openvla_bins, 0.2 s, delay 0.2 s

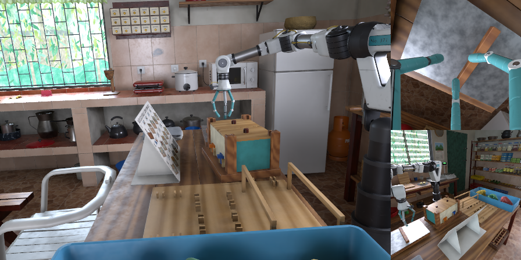R 161 -79 1627, 4 97 26, -4 -26 97, 50, tips 0 -31 199, 27 16 199, -27 16 200. Base. Camera 496, -4 -96 -26

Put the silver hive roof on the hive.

129 140 138 128 128 128 73 128 128 128 128 128 128 128 128 128 128 128 128
